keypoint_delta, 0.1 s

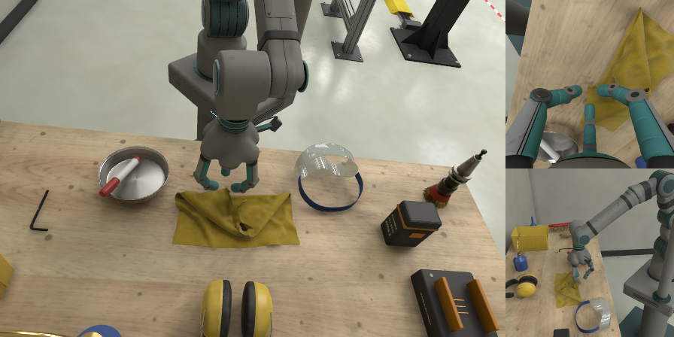R 28 607 443, 0 100 0, -1 0 -100, 34, tips 0 -27 179, 23 13 179, -23 13 179. Camera 654, 12 78 62, 99 -15 0

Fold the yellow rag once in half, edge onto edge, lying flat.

R500505500500501495500500504t500501500i500500500m500500500
